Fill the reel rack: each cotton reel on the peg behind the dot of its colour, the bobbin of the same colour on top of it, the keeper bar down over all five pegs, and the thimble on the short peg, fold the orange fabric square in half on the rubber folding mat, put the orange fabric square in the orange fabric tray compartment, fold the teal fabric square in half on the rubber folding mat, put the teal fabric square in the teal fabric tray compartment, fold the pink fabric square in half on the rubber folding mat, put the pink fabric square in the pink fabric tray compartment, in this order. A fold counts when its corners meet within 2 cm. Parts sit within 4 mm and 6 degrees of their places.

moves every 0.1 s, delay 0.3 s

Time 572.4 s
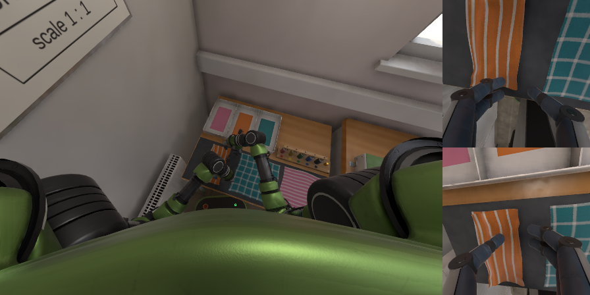C566 R514699338486599505593514467037t500473646i512526647m488526647e555653245 L500699297486599505593515467036t500527645i512474647m488474647e434652237 E497566

hold
hold
hold
hold
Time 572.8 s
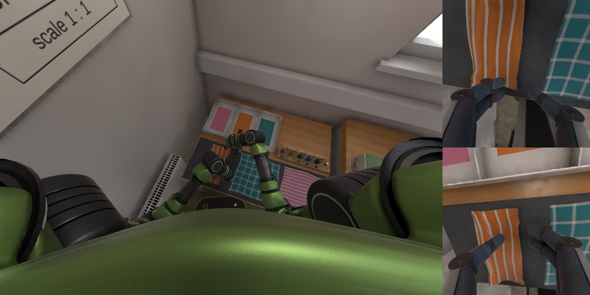C566 R514699338487599504593514467037t500473646i512526647m488526647e555653246 L500699297487599505594514468036t500527645i512474647m488474647e434652236 E497566

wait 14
R497504500500500499500 L496504501500500499500t500501500i500499500
R493509501500500497500t500499500i500501500m500501500 L492509503499500498500m500499500
R488514502499500496500 L488514505498501496500t500501500
R486516502499500495500 L487517506498501495500t500501500i500499500
R488520502499501495500 L488520506499501495500
R491521501499501496500 L490522504499501497500
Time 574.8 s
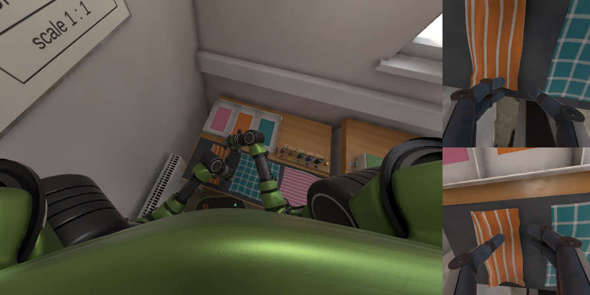C566 R513701338488599504593513467037t500472646i512526647m488526647e555653246 L499700298488599504594513467037t500527645i512474647m488474647e433652236 E497566

R495520500 L494521502
R497516499 L497518500
R499511499 L499511499
hold
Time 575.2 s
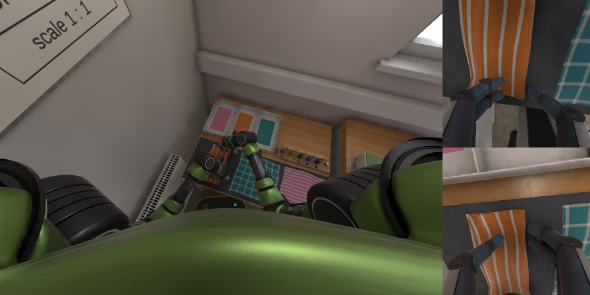C566 R508709339494600502594506466039t500472646i512527647m488527647e555653250 L495708300494600502594506466038t500528646i512473647m488473647e434652233 E497566

hold
hold
hold
R500500499 L500501499
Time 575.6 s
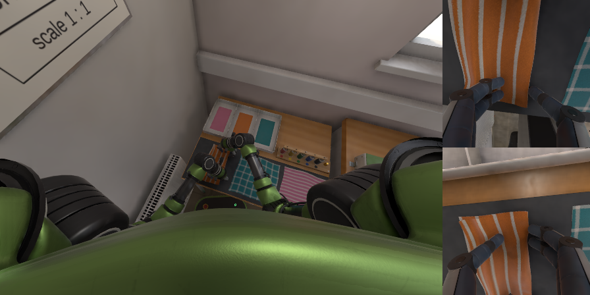C566 R508712339495600502594506466039t500472646i512527647m488527647e555653250 L494712300494600502594507466038t500528646i512473647m488473647e434652233 E497566

R500502499 L500502499
R500503499 L500503499
R500504499 L500503499
R500504499 L500504499
R500504499 L500504499
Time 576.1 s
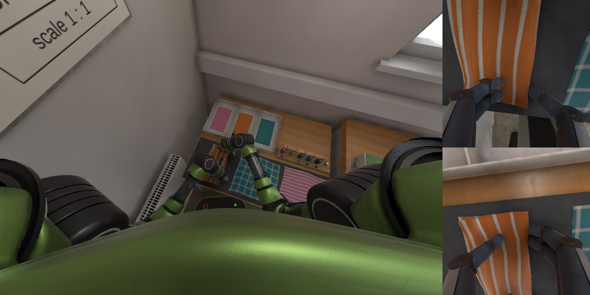C566 R508713339495600502594506466039t500472646i512527647m488527647e555653250 L494713300494600502594507466038t500528645i512473647m488473647e434652233 E497566

R500504499i500501500 L500504499
Ri500501500m500501500 Lt500501500
R500503499i500501500 L499503500500500500500
Lt500502501
